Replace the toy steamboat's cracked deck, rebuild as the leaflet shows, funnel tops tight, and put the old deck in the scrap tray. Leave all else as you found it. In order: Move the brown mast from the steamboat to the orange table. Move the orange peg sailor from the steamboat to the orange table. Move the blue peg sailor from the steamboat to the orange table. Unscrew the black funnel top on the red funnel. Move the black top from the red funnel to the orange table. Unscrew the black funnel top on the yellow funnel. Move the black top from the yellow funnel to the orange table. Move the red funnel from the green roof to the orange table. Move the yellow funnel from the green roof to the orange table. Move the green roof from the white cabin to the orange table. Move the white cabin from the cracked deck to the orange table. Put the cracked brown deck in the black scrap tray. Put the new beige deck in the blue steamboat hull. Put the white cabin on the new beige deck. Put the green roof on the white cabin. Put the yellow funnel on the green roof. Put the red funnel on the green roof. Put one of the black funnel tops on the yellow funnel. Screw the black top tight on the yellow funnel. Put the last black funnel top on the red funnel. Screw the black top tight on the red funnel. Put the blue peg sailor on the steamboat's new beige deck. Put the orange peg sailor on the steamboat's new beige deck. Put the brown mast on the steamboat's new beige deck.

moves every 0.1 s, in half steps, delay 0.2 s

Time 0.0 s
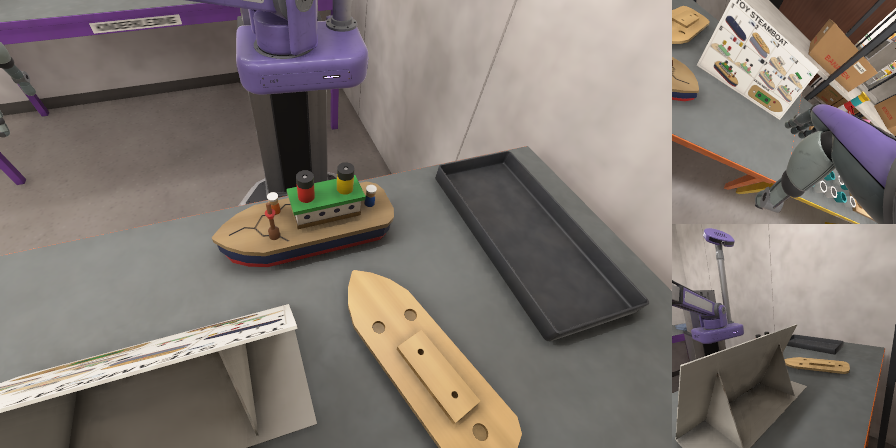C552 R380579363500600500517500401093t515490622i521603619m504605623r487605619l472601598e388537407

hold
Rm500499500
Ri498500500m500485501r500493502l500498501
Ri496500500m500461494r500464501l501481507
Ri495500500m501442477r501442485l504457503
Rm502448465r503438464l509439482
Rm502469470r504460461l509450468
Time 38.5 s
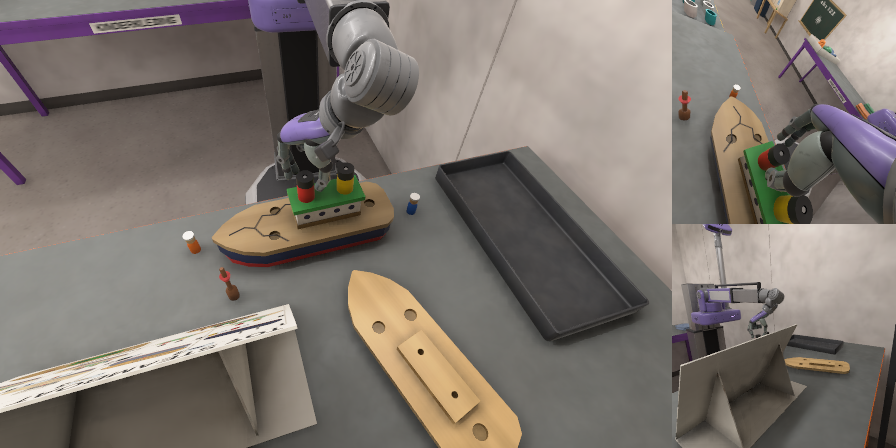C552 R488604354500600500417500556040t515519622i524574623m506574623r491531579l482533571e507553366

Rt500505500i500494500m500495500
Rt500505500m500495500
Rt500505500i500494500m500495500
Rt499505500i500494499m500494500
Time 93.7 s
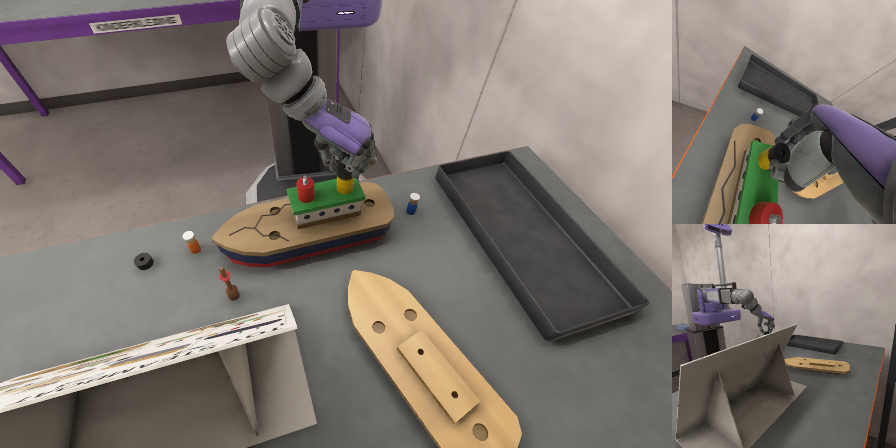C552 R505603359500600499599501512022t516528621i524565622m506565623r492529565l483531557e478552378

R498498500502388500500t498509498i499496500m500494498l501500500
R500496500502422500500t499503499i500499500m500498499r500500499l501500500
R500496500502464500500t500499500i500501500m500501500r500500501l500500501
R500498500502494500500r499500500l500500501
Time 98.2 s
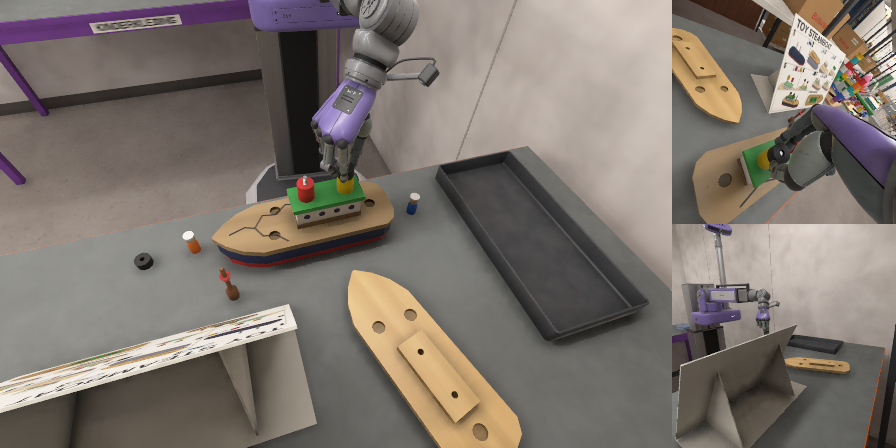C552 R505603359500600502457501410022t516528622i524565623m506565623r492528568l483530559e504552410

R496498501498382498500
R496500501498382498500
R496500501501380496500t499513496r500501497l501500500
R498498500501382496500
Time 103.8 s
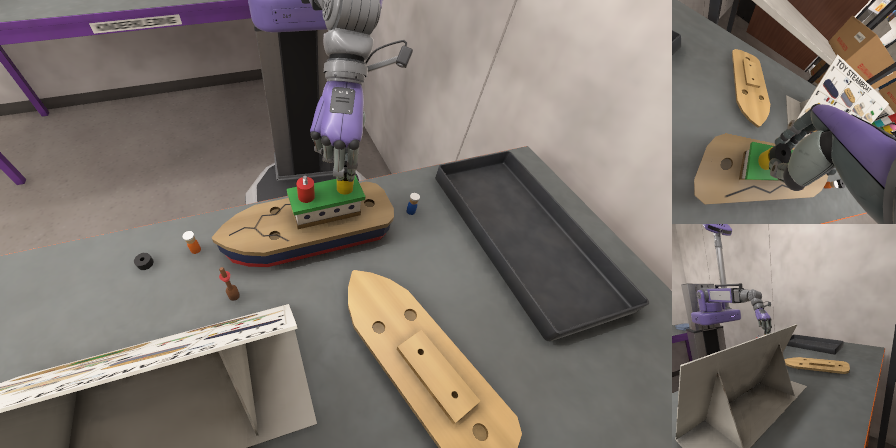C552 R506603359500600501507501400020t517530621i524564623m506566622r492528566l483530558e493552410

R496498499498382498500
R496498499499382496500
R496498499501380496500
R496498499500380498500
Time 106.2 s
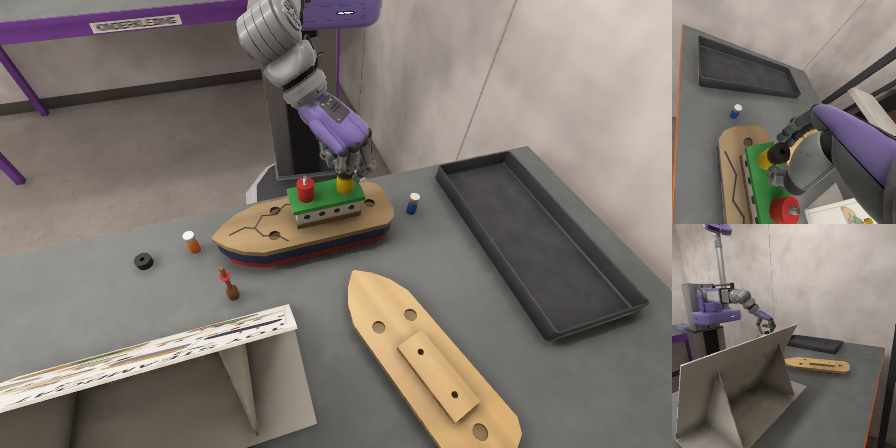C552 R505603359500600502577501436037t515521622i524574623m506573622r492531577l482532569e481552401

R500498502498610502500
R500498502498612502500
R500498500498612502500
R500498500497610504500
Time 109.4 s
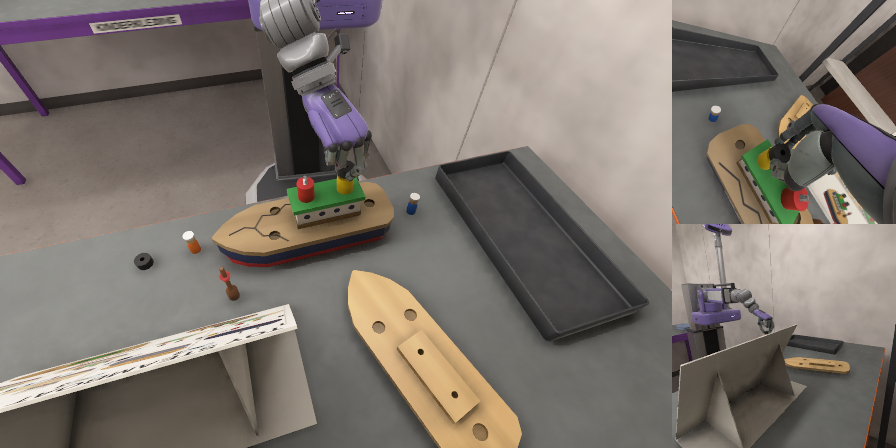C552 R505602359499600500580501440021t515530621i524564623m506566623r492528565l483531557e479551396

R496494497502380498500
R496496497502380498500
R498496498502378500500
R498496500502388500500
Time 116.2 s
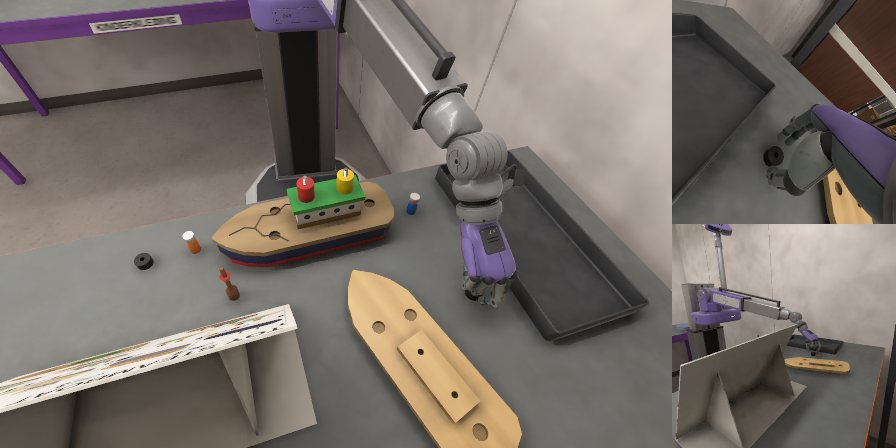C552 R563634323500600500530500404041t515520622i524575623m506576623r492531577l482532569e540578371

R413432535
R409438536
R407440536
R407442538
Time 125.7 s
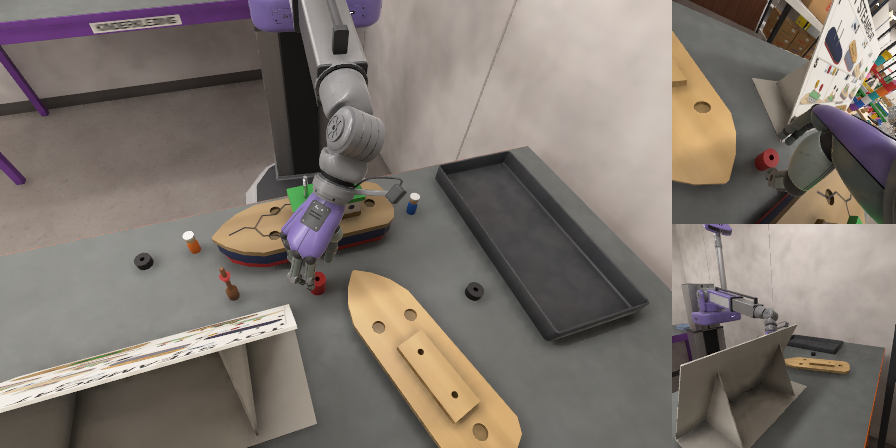C552 R494624325499600499443499418044t515518622i523577623m507577623r492531577l482532569e502571375

R518404564500452500500
R520414574502444498500
R523422581502438498500
R525434583502436498500
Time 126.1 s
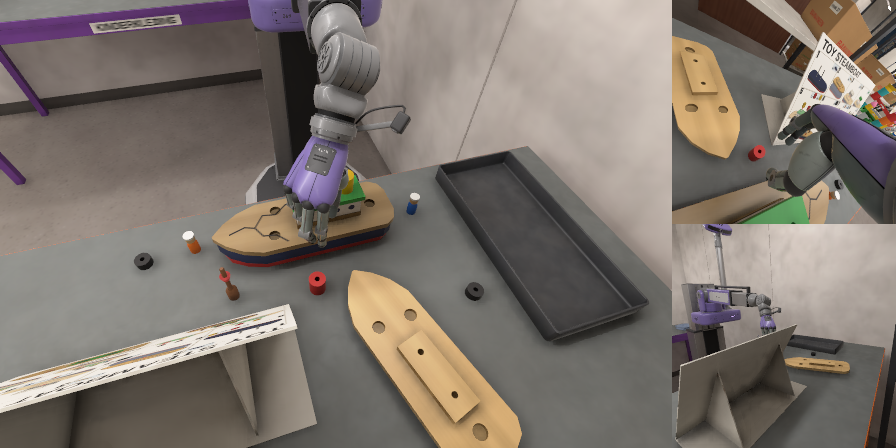C552 R498606337499600499471499404044t515518622i523577623m507577623r492532578l481532570e498554390

R525442585500436498500
R522464578500440498500
R520492566502448498500
R513516545502464498500
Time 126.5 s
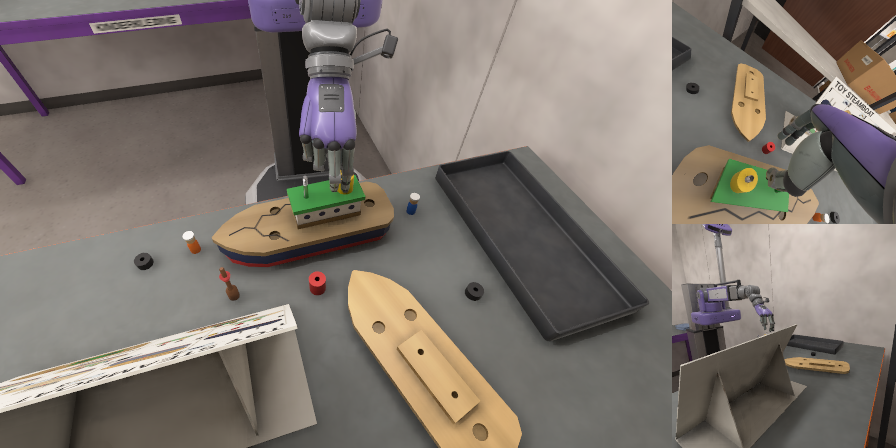C552 R503594353499600499513499401044t515518622i523577623m507577623r492532578l481532570e492545406

R504524523
R499520508
hold
hold
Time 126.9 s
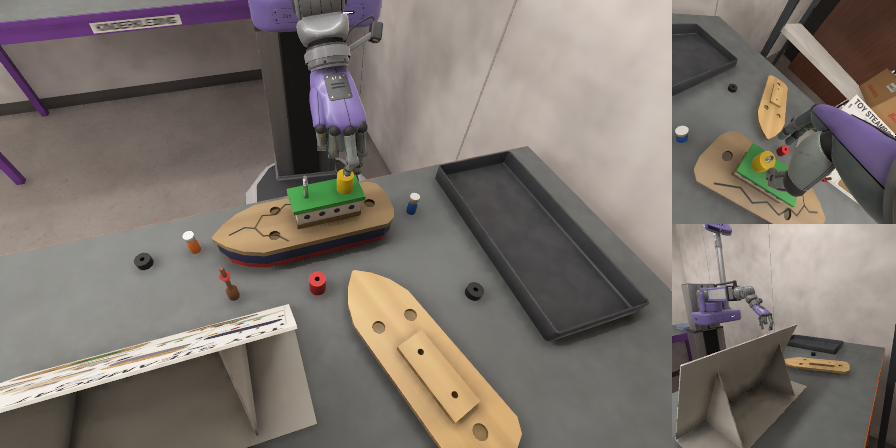C552 R505598359500600500529500404044t515518622i523577623m507577623r492532578l481532570e490548410

hold
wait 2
R498510500500498500500
R498524500
R498536500
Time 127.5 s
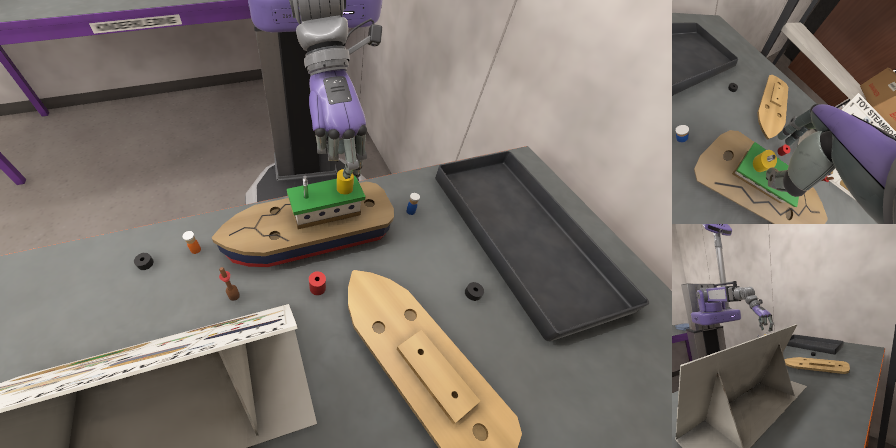C552 R505598359500600500529500404044t515518622i523577623m507577623r492532578l481532570e490549410

R498538500
R498532500
R498524502t500502500i500497500m500498500
R498514502t500505500i500494500m500495500
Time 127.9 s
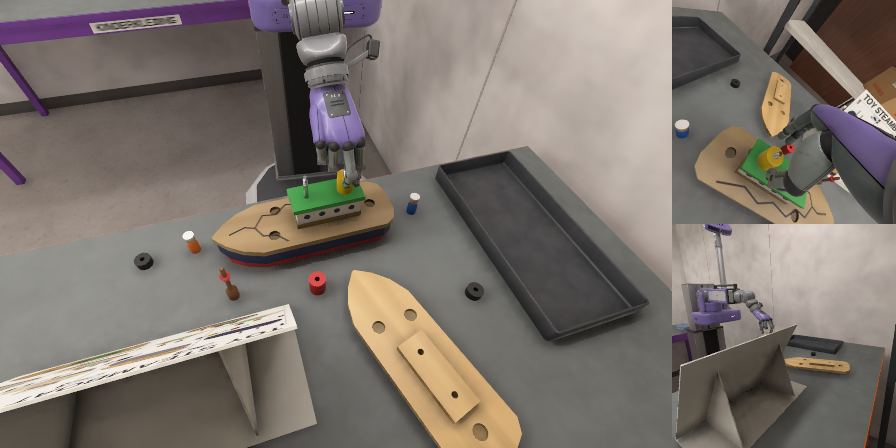C552 R505606359500600500529500404044t515518622i523577623m507577623r492532578l481532570e490555409

hold
R500500500t500505500i500494500m500495500
Rt500504500i500493500m500495500
Rt500504500i500494500m500495500
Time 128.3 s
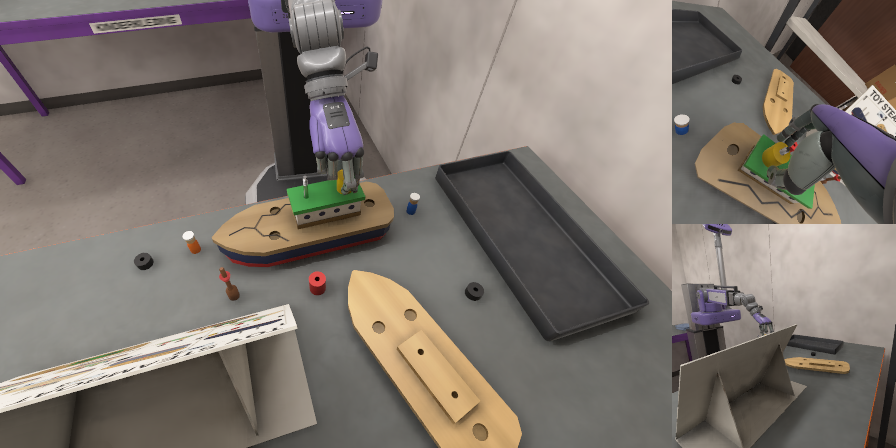C552 R505608359500600500529500404035t515522622i523572623m507573623r492532578l481532570e490556409

Rt500504500i500493500m500495500
R498498502t500505500i500493499m500495500
Rt500500499i500498500m500495500
Rm500495500
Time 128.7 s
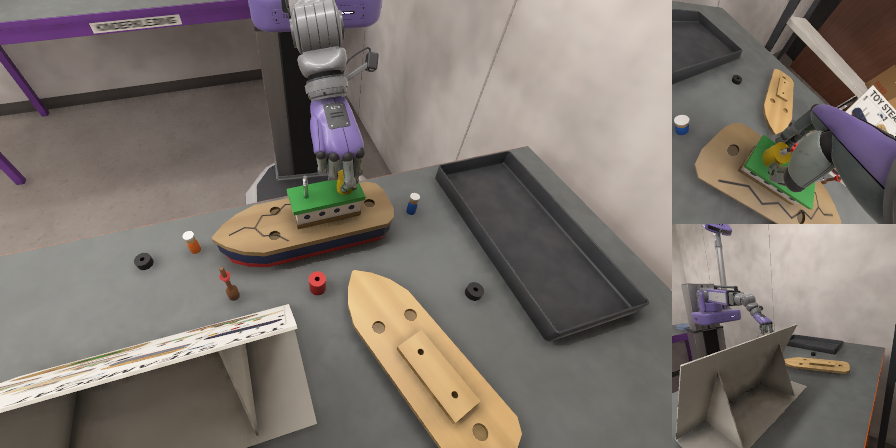C552 R505608359500600500529500404026t515525622i524566623m507567623r492532578l481532570e490556409

Rt501507498i499497499m500498499
Rt501515497i499492499m499496498r500499497l501500498
Rt502520495i499490498m499494497r500499496l502499496
Rt501515496i499491498r500499496
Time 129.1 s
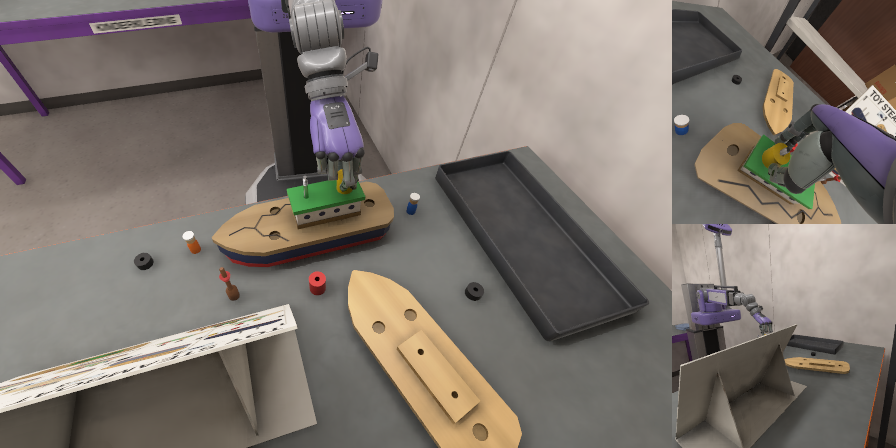C552 R505608359500600500529500404025t515525622i524565623m507564623r492532578l481532570e490556409

Rr500499496l502500496
Rr500499496l502500496
R498488502r500499496
R498472502t502514496m500495498r500499496l501499496
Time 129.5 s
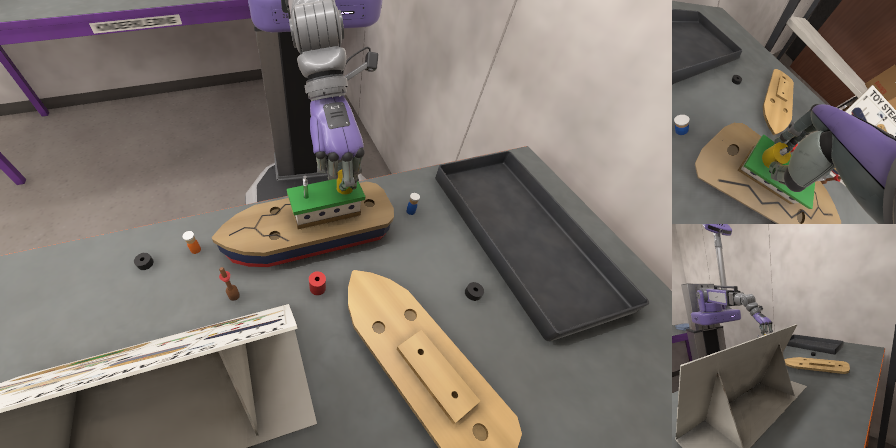C552 R505608359500600500529500404023t514526622i524564623m506564623r492530573l483531565e490556409

R498454500r500499496l500499496
R500442500
R500434500r500499496l500500498
R502432502r500499496l500501498
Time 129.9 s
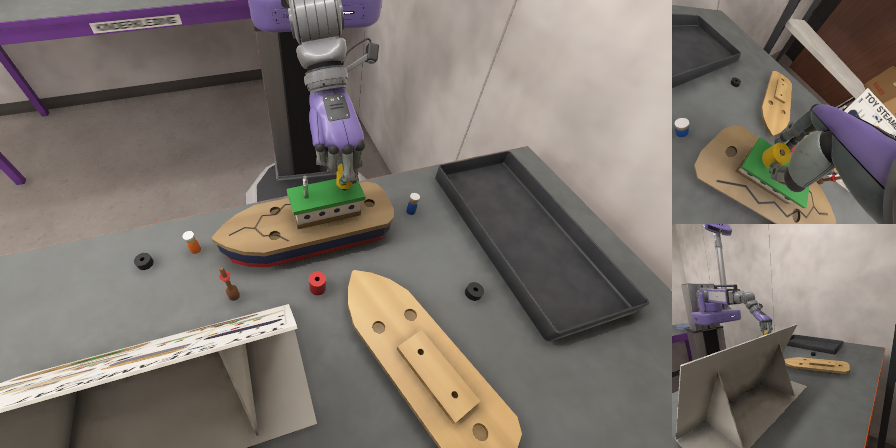C552 R505602359500600500529500404023t514526622i524564623m506564623r492529569l484530560e490550409

R524454504t502515496m500494498r500500496
R560490508t502514496m500495498
R588528508r500500497
R598554510r500500497
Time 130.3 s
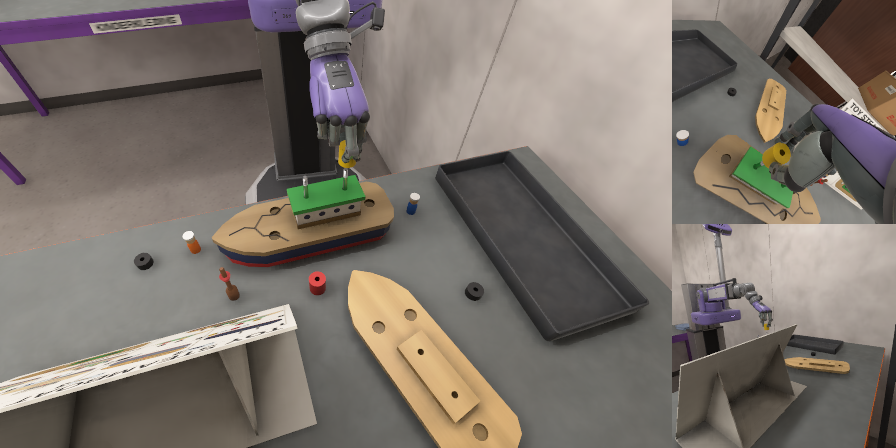C552 R508592359500600500529500404023t514526622i524564623m506564623r492528566l483531557e494543409

R596568509t503516496i498491498m500494498
R595574511t503518495i498490498m500493498
R591576511t503520494i498489497m500492497l501500500
R588578510
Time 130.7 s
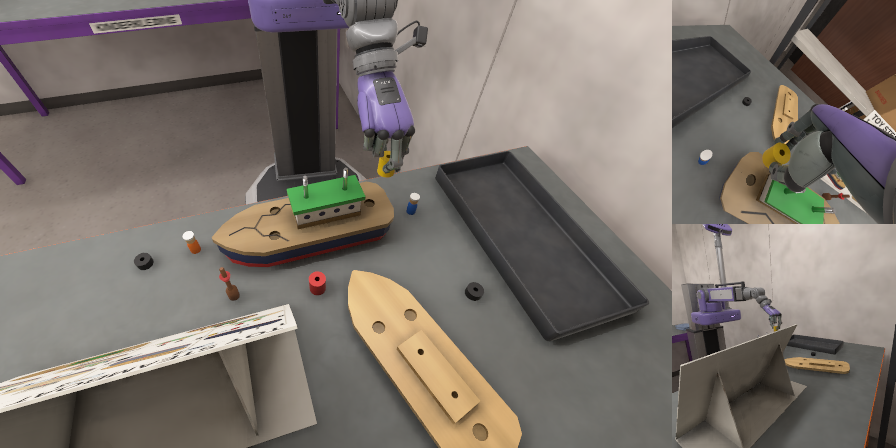C552 R528603360500600500529500404023t514526622i524564623m506564623r492528564l483531557e510553410

R586582510
R582586509
R571586510
R554584507
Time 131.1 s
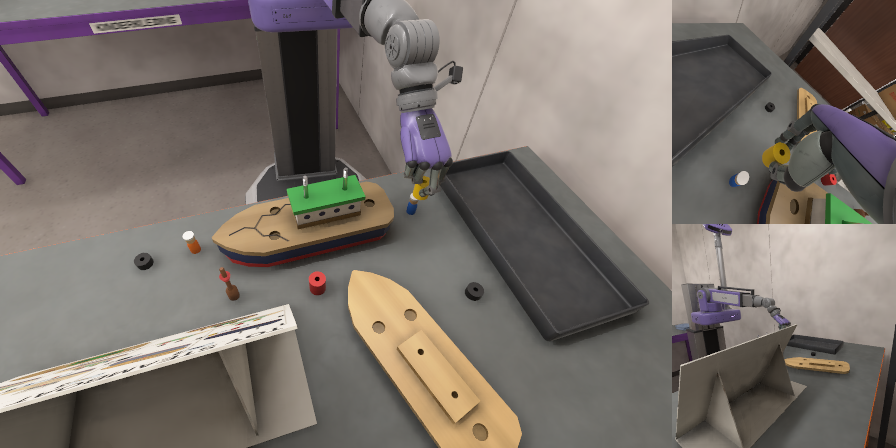C552 R546619362499600500529500404022t515527622i524564623m507564623r493528564l483531556e525567410

R532568505
R512546502
R502522502
R498508502t502514496i499491498m499495498
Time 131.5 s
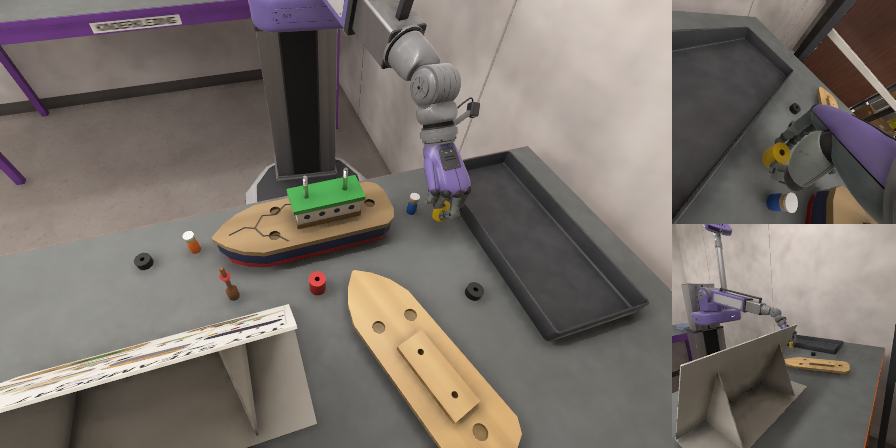C552 R556635363500600500529500404022t515527622i524564623m507564623r493528564l483531556e532579410

hold
hold
Rm500495498
hold
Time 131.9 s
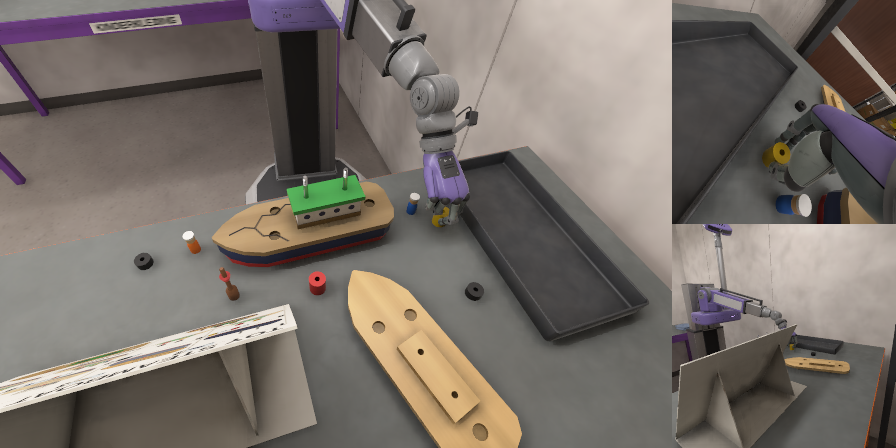C552 R556637363500600500529500404023t515527622i524565623m506564623r493528564l483531556e532580410

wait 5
R496500499502500500500
R496502499t501510498i499493499m500496499
R498502500502500498500t500503499i500498499m500499499r500500499
R498502502t500499500i500501500m500501500r500499500
Rr499500500
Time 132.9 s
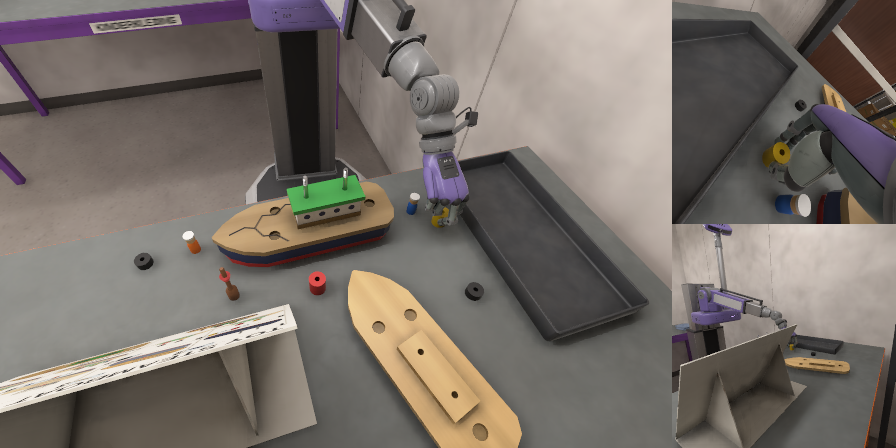C552 R556638363500600501529501404023t515526622i524565623m506564623r493528564l483531556e532581409

Ri500501500m500501500r500501500
R498498500t500499500i500501500m500501500r500501500
Rt500497500i500504500m500503500
Rt500493499i500508499m500507500r499500503l500499503
Rt501492499i500510499m500510500l499500505
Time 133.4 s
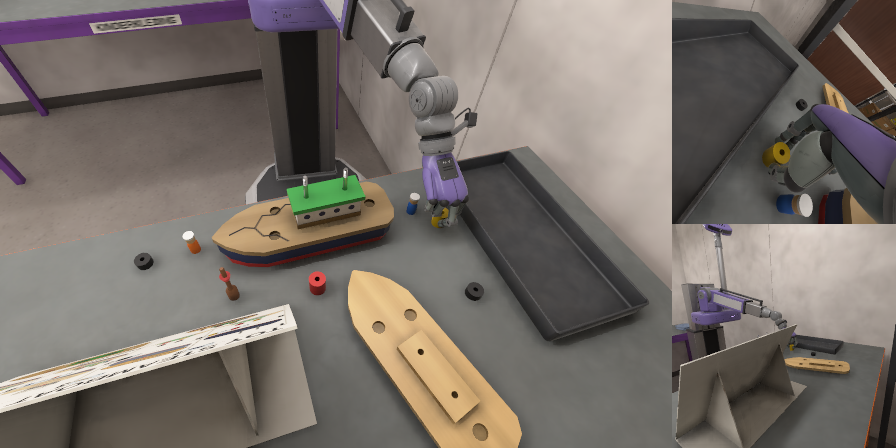C552 R556638363500600501529501404027t514524622i524566623m506566623r493529564l483531556e532581409

Rt501495500r499501509l499501510
Rt501499500m500505500l500501506
Ri499501500
R498488502t500501500r500501503l500501502
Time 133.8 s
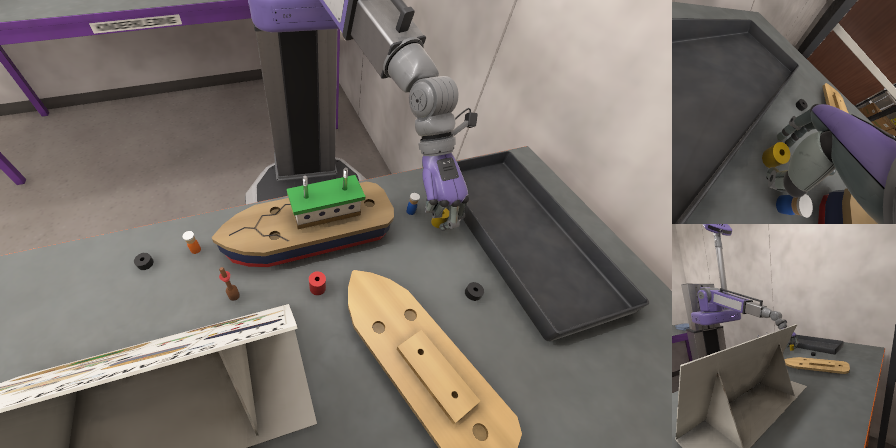C552 R556638363500600501529501404044t515517622i524576623m506576623r492529571l482531563e532581409

R498472502r500501503l500501504
R490450500r500502504l500501506
R472430498
R450418494l500500502
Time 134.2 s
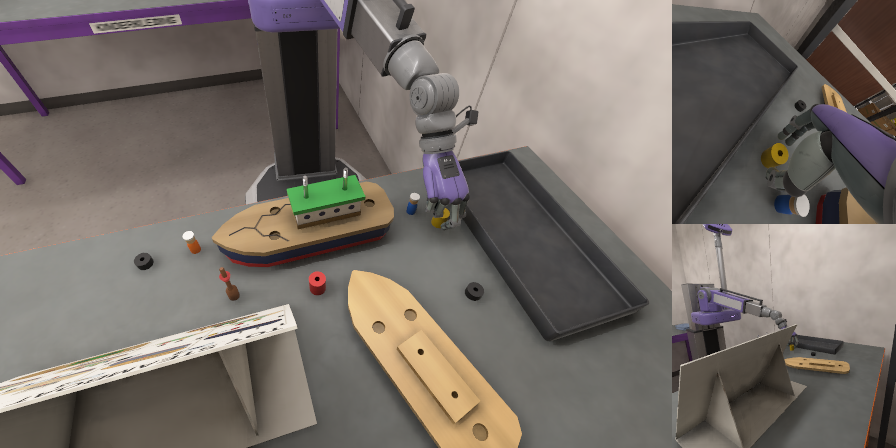C552 R556635363500600501529501404044t515518622i523577623m506577623r492530576l482532567e531577409

R430420493l500500501
R416424493500500498500
R406428491
R403432488500500498500
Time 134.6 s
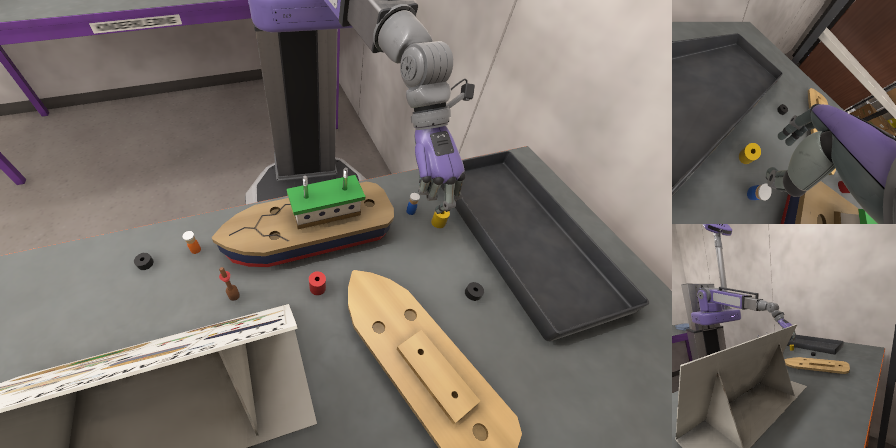C552 R545619362501600501529501404044t515518622i523577623m506577623r492532578l482532570e520564409

R401434488
R401438488
R401440488500500498500
R397444487
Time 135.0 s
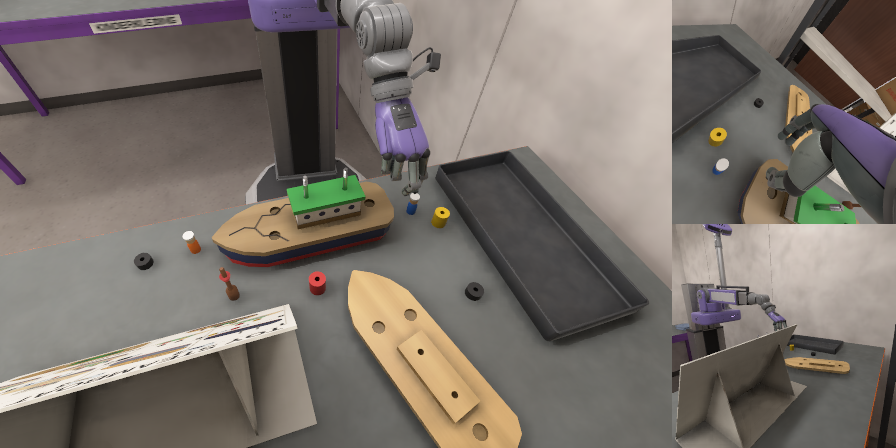C552 R526606360502600501530501404044t515518622i523577623m506577623r492532578l482532570e504553408

R394450489
R402466490500500500500
R416490491
R442512495
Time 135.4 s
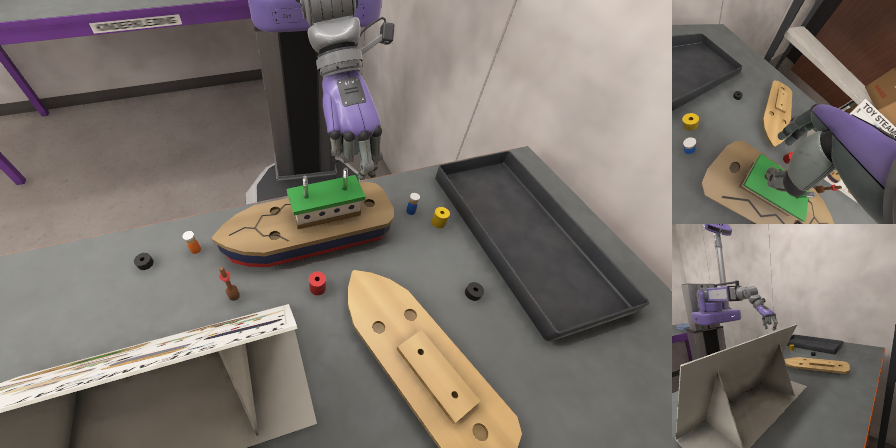C552 R506595357504600501530500405044t515518622i523577623m506577623r492532578l482532570e487545407

R472520498500502500500
R492516501
hold
hold
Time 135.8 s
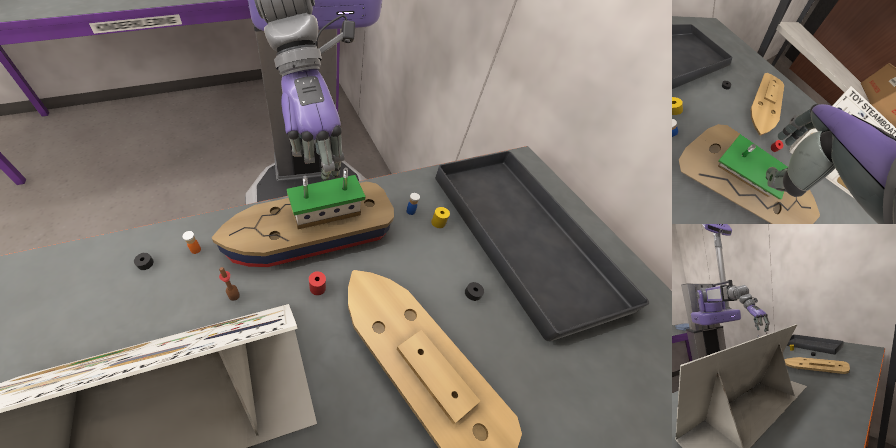C552 R496597356504600501529500404044t515518622i523577623m506577623r492532578l482532570e481548406

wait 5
Rt500497501i500504501m500502501r499500501
Rt500489502i500513500m500509501r499503514l500501505
Rt500479501i499521498m499519501r497518533l497509521
Rt500476500i498522496m498524500r496550542l492539534
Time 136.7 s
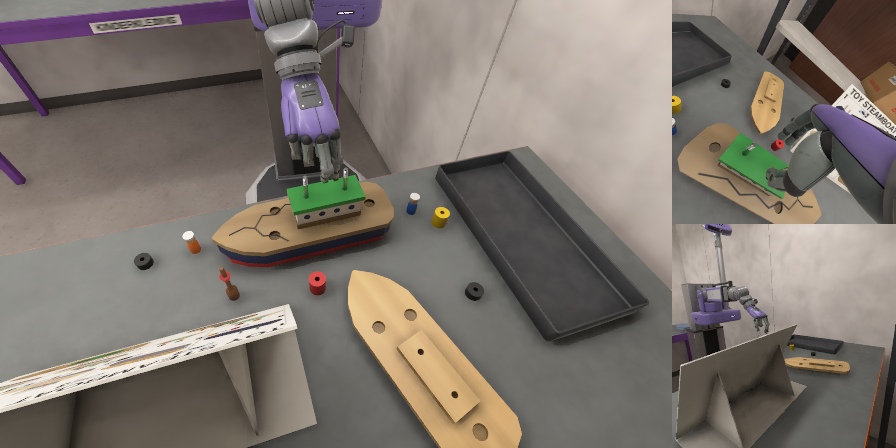C552 R496598356504600501529500404047t515516622i523579623m506578623r491532579l482532570e481548406

Rt500482498i498515496m498520499r496563529l490562525
Rr499556509l493558508
Rr501527498l496532496
Rr501514497l499513494
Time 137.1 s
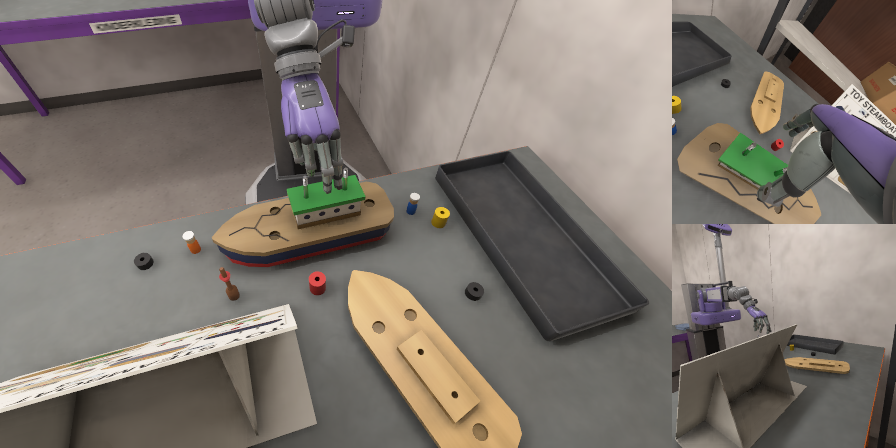C552 R496598356504600501529500404093t515492623i522602620m504603624r487584623l474578606e481548406

R498502502t500502500i500498501m500498500r500503499l499500500
R498512502t500505500i500495502m500495500r500498499l500497502
R500526502t500509500i500492502m500491500r500492499l500495503
R500542500i500495502m500490500r500490499l501496502
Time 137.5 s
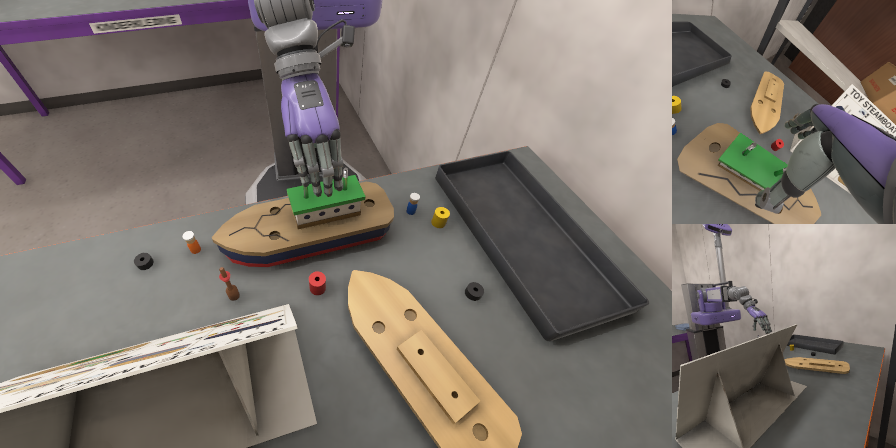C552 R496599356504600501529500404093t515491622i521602619m504604623r488604620l471598600e481549406

R500554500t500505500i500497501m500496500r500497500l500499500
R498556502t500504500m500496500r500497500l500499500
R498548502i500497501
R498534502t500503500i500499500m500499500
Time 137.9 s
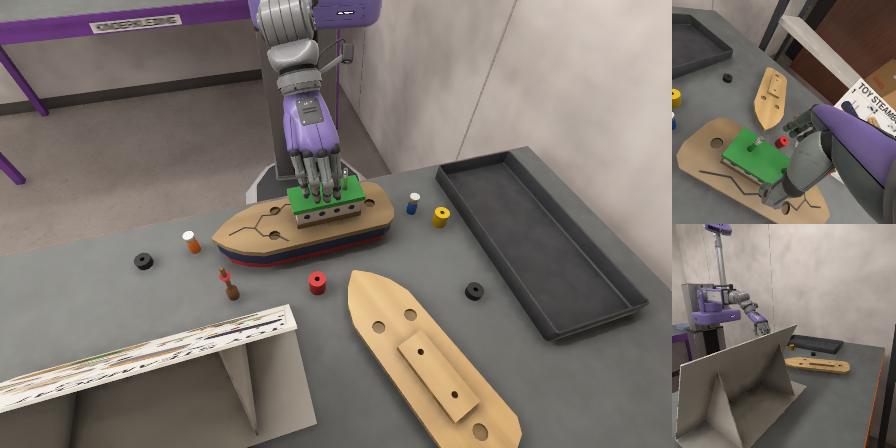C552 R496608356504600502529500404081t515500622i521596621m504595623r488595619l472593603e481557406

R500524502t500508501i500496501m500498500r500496500l500497501
R500512502t500502500i500498501m500498500r500498500l500503499
R500506502t500503500i500495501m500495500r500495500l500503499
Rt500501500i500495501m500495500r500495500l500502499
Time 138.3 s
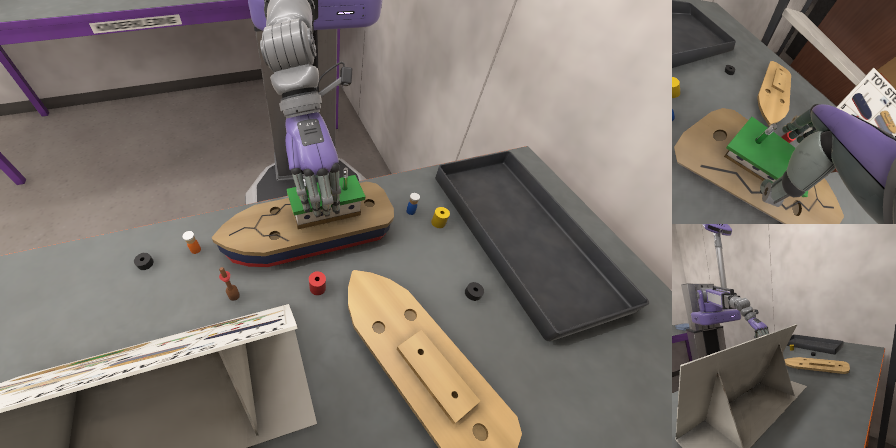C552 R496615356504600501529500404073t515505622i521593622m504593623r488592619l472592603e481562406

R498500500t500502500i500495501m500495500
Rt500502500i500495500m500495500r500495500l501500500
Rt500502500i500496500m500495500r500495500l500502499
Rt500502500i500497500m500495500r500495500
